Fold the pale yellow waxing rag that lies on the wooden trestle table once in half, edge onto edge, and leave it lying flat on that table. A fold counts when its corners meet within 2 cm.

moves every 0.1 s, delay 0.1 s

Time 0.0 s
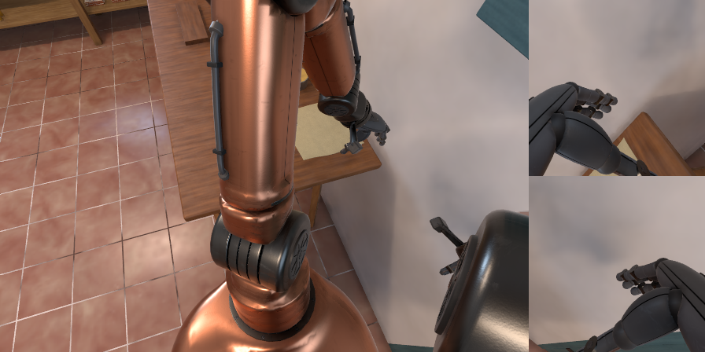C561 R598645278501600500596499529081t513490603i518589604m503590605r489590602e530540248 L555638346500600499404500472081t513510603i518411604m503411605r489410602e494528317

hold
Rm500499500
Ri498500500m500484499r500491501
Ri496500500m500463488r500464495
Ri496500500m501452468r502446473
Ri497500500m502463463r502455456
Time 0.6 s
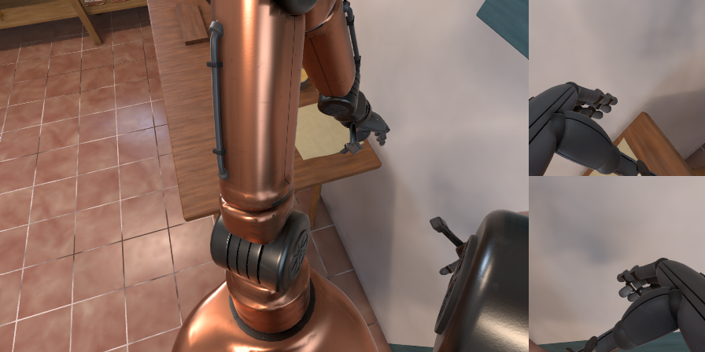C561 R598645278501600500596499529074t513490603i515589604m503564600r489568602e530540249 L555638346500600499404500472081t513510603i518411604m503411605r489410602e494528317

Rm502482471r502478459
Rm501495487r501496477
Rm500498494
Rm500500496r500500497
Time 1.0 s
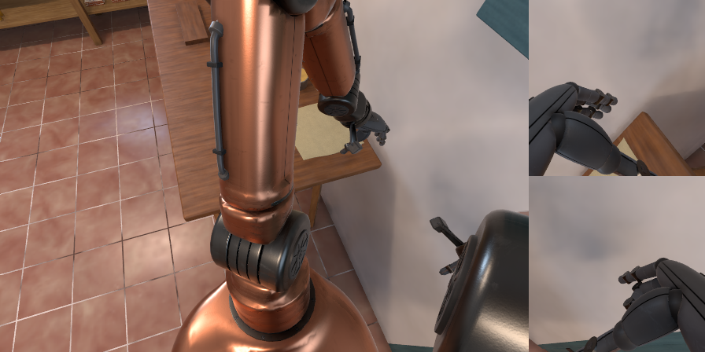C561 R598645278501600500596499529061t513490603i513589604m505536566r491534557e530540249 L555638346500600499404500472081t513510603i518411604m503411605r489410602e494528317

hold
Re504498497
hold
R500499500e510495492
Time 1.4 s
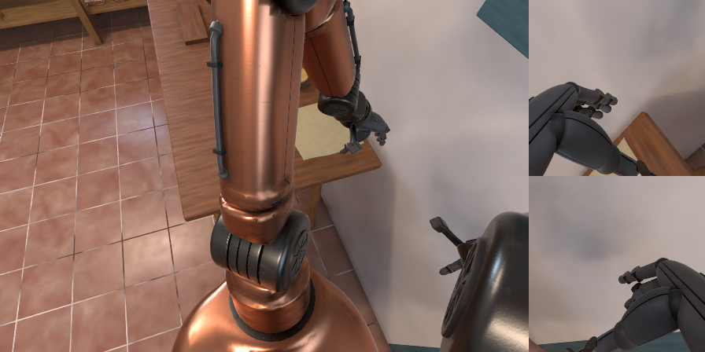C561 R598645278501600500596499529061t513489603i513589604m505537563r491534555e531539248 L555638346500600499404500472081t513510603i518411604m503411605r489410602e495528317

Re516494489
R500500500e518494487
Re522494484
R499500502501500500500t500506501i500494501e522495484 L499500502t500494501i500506501m500507500r500507500
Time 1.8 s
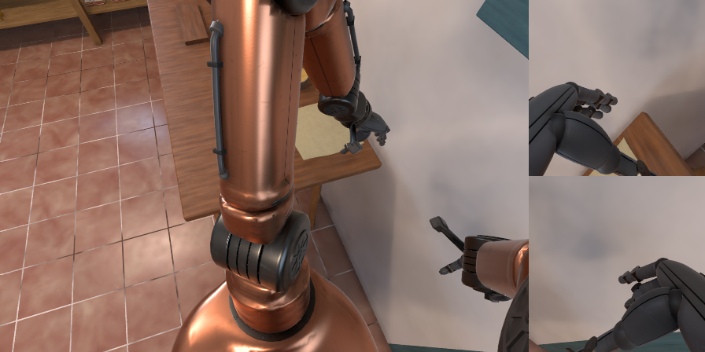C561 R598645278501600499596499529061t513489603i513589604m505537563r491534555e537537244 L555638346500600499404500472081t513510603i518411604m503411605r489410602e494528317

R495500510503500501500t500512501i500489501e513499493 L497502512t500489501i500512501m500512500r500512500
R490501521504499502500t500513501i500485501e502503504 L495505524t500488501i500513501m500512500r500512500
R484503534506499502500t500513500i500487500 L491508539500499499500t500488500i500511500m500512500r500512500
R481505542508500503500t500512500i500487500 L488510549t500489500i500511500m500512500r500512500
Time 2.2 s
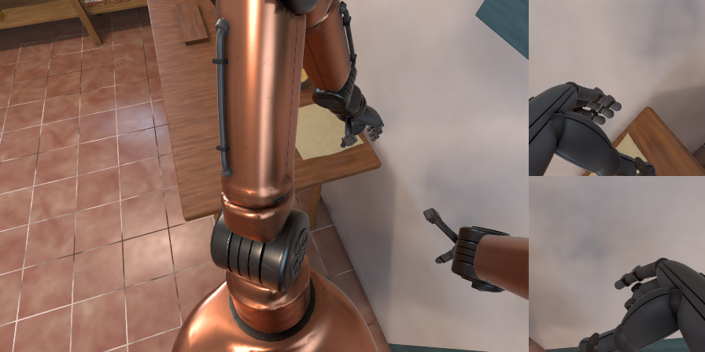C561 R595646285499600504596500529043t513501605i513576605m505537563r491534555e542537241 L553640353500600499404500472064t513499605i518423606m503422605r490422602e495530320

R479505545509500503500t500508500i500497500 L487512553t500488500i500511500m500512500r500512500
R478504546509500503500t500512499i500489499m500500499r500500499 L488512553501500500500t500494500i500502500m500501500r500506500
R479504546509500504500t500504500i500496500m500500499r501500500 L488511552501499500500t501482498i500508499m500504499r500505500
R478505546509499504500t500503500m500499500r500500501 L488511553t500500499i500501500m500501500r500502500
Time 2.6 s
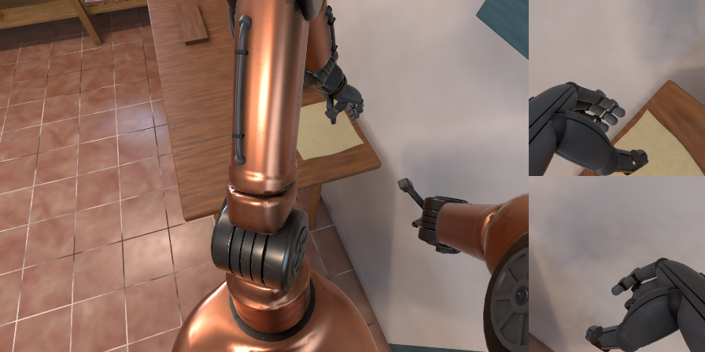C561 R586648305495598517596500529025t513513604i513565605m505537562r491534555e540542248 L548645376501600499404501471043t513488605i518433606m503432605r490433602e498537330

R479505545509500503500t500507499i500492499m500500499r500501500 L488511553t501488498i500510499m500507499
R479505546509500503500t501519496i502480495m500500498r500500498 L488511553501499499500t499505500i500499500m500503500
R479505546509500503500t500499500i500502500m500500501r500500499 L488511553t500503501i500499500
R479504546509500504500m500500501r500500501e492521517 L489511552e503536524
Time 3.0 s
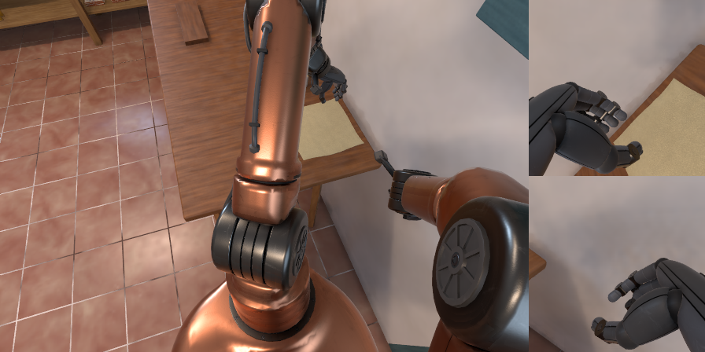C561 R576650326490595530596501530007t513524603i514552603m505536561r492534554e538549255 L543650399502600499405501469031t513481604i518438605m503437605r490435602e503549341

R479504546509499504500 L489510549i500499500
R479505546509499503500i499505501r500500501 L490508544t500501500
R479505545509500503500 L494506533
R479504545509500503500 L496504520502499500500
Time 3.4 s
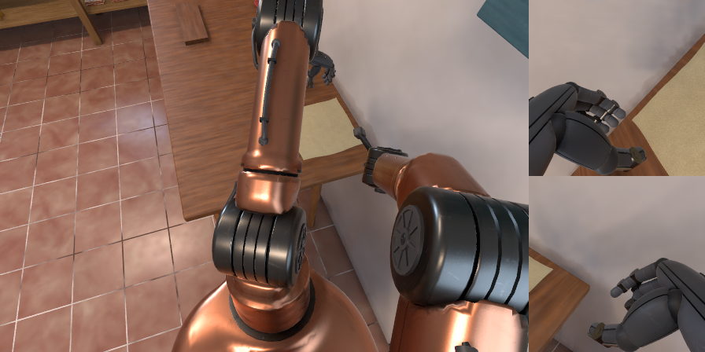C561 R567653346485590542595502530023t513515604i513564605m505536562r492534556e535559263 L539654419502600499405501469037t513486605i518436605m503436605r490435602e504566350

R479504546509500503500 L498501509
R480504545509500503500
R482504542509499503500 L500499500
R483504538508499503500
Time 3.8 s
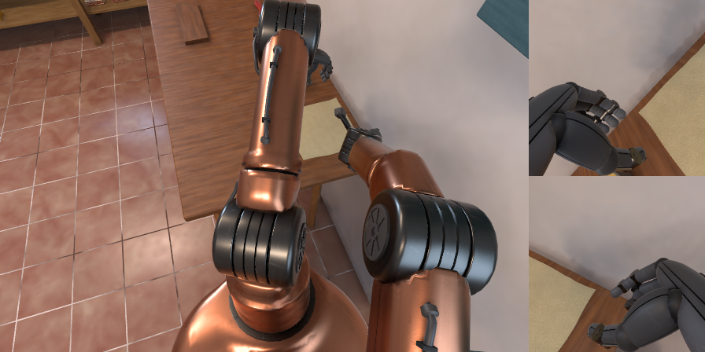C561 R558654367481583553595503531024t513514604i513564606m505536562r492534556e535572269 L538655423502600501405502468037t513486604i518436605m503436605r490435602e505571353

R488503528506500502500
R492502518504500501500
R496500509
R499499502501500500500
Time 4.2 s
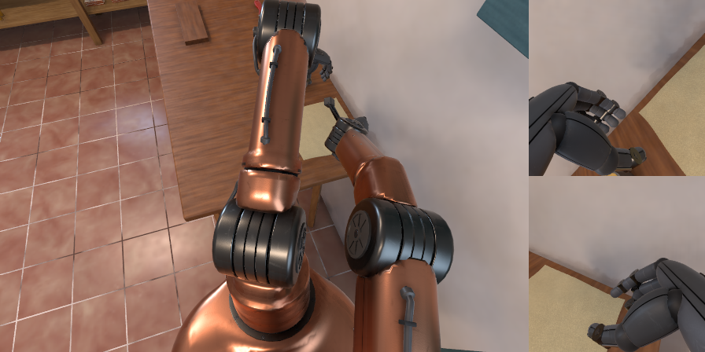C561 R553656378478578558595503531024t513514604i513564606m505536562r492534556e534586273 L538655423502600501405502468037t513486604i518436605m503436605r490435602e505571353

R500500500
hold
hold
L500500500
R500505499e497504500 L500505500e499507501
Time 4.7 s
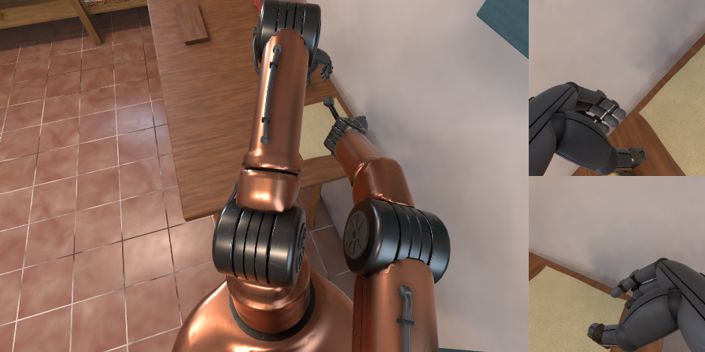C561 R553656378478578559595503531024t513514604i513564606m505536562r492534556e534587273 L538655423502600501405502468037t513486604i518436605m503436605r490435602e505571353

R500514499e497513500 L500514499e498515500
R500522500e499521500 L500522499e499522500
R500524500e500524500 L500524500e500524501
R500523500e500523500 L500523500e500524501
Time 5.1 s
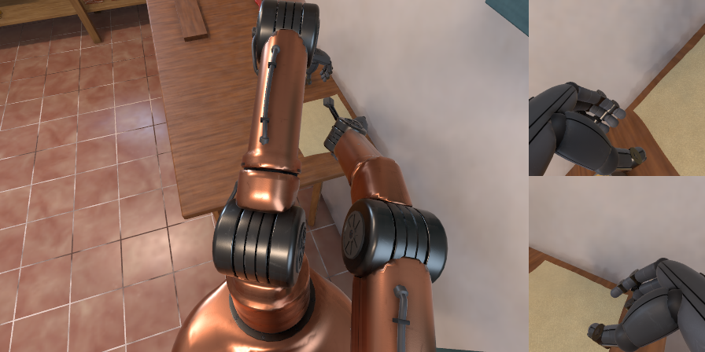C561 R553656378478578559595503531024t513514604i513564606m505536562r492534556e533587273 L538656423502600501405502468037t513486604i518436605m503436605r490435602e504571353

R500520500e500521500 L500520500e500522500
R500513500e500514500 L500513500e500515500
Re500505500 Le500506500
hold
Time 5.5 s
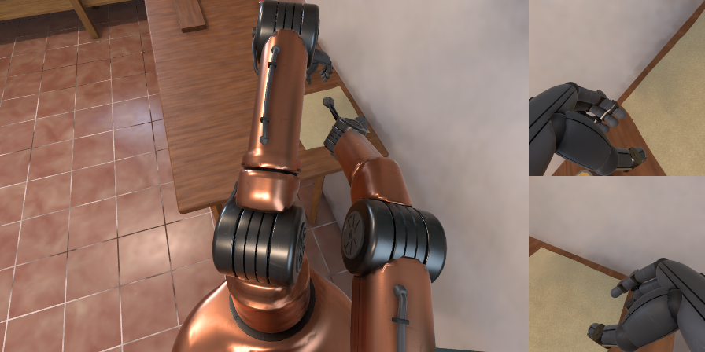C561 R553656378478578559595503531024t513514604i513564606m505536562r492534556e533587273 L538655423502600501405502468037t513486604i518436605m503436605r490435602e504571353

hold
hold
hold
R501509500 L500510500
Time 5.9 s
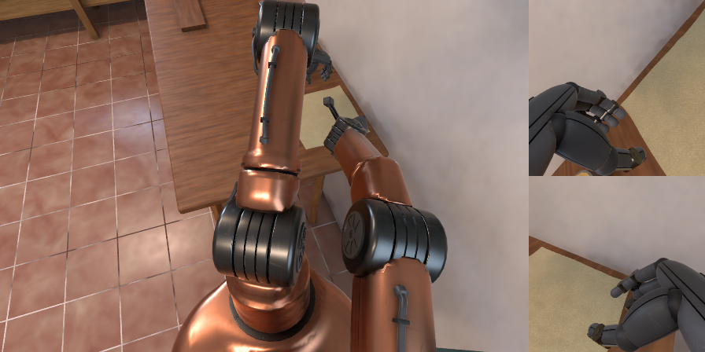C561 R553656378478578559595503531024t513514604i513564606m505536562r492534556e533587273 L538655423502600501405502468037t513486604i518436605m503436605r490435602e504571353

R501520501 L500521501
R502526502 L500528502
R501526502 L500528501
R500521501 L500522500
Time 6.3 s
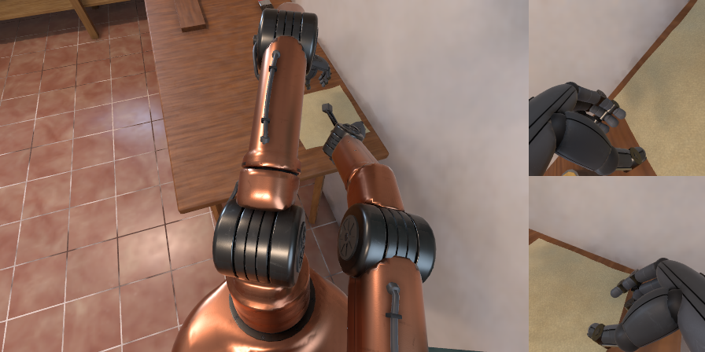C561 R554663378478578559595503531024t513514604i513564606m505536562r492534556e533593274 L538663424502600501405502468037t513486604i518436605m503436605r490435602e505576354

R500515500 L500515500
R501510500 L500510500500501500500
R500508499 L499508500
R500504499 L499505500500500500500
